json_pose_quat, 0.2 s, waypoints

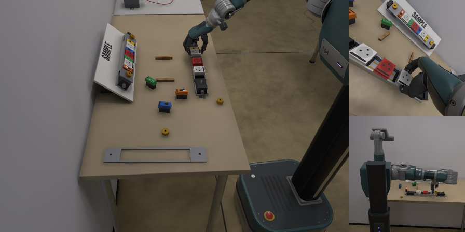R 404 -452 49, 2 -2 -100, 100 -7 2, 39, tips 16 20 124, 24 74 125, 6 74 125, -11 43 56, -22 41 51. Base. Camera 670 647 744, -11 -70 -70, -99 14 2
{"arm": {"position": [0.404, -0.452, 0.049], "rotation": [0.013, 0.733, 0.680, 0.000], "gripper": 0.039, "thumb": [0.016, 0.020, 0.124], "index": [0.024, 0.074, 0.125], "middle": [0.006, 0.074, 0.125], "ring": [-0.011, 0.043, 0.056], "little": [-0.022, 0.041, 0.051]}, "base": [0.000, 0.000, 0.000]}

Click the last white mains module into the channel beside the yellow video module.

{"arm": {"position": [0.404, -0.452, 0.044], "gripper": 0.024, "thumb": [0.018, 0.050, 0.115], "index": [0.022, 0.059, 0.122], "middle": [0.006, 0.059, 0.120], "little": [-0.021, 0.041, 0.051]}}
